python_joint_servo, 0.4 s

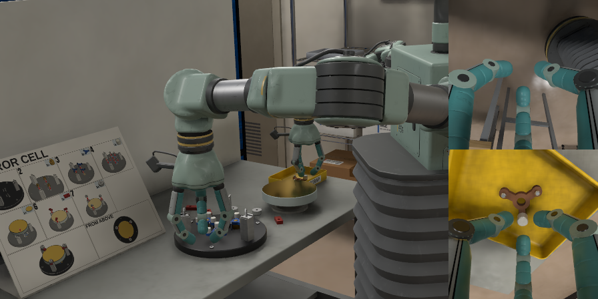R joints 94 105 -112 112 -124 87 -65, 243 -569 39, 0 0 -100, -67 -75 0, 27, tips 0 -21 146, 19 11 147, -18 11 147. L joints 112 42 -112 91 -104 99 -76, 533 262 211, 0 0 -100, 0 -100 0, 29, tips 0 23 146, 20 -11 147, -19 -11 147. Torso joints 431. Base. Camera 491 1294 647, 0 -96 -27, -100 2 -6
right.servo_j([1.634, 1.832, -1.954, 1.955, -2.157, 1.522, -1.138])
right.gripper.move(0.027)
right.move_thumb(0.000, -0.021, 0.146)
right.move_index(0.019, 0.011, 0.147)
right.move_middle(-0.018, 0.011, 0.147)
left.servo_j([1.957, 0.730, -1.960, 1.589, -1.818, 1.734, -1.318])
left.gripper.move(0.029)
left.move_thumb(0.000, 0.023, 0.146)
left.move_index(0.020, -0.011, 0.147)
left.move_middle(-0.019, -0.011, 0.147)
torso.move(0.431)
base.move(0.000, 0.000, 0.000)

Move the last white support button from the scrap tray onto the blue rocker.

right.servo_j([1.626, 1.824, -1.993, 1.947, -2.150, 1.464, -1.110])
right.gripper.move(0.026)
right.move_middle(-0.018, 0.010, 0.147)
left.gripper.move(0.030)
left.move_middle(-0.020, -0.011, 0.147)
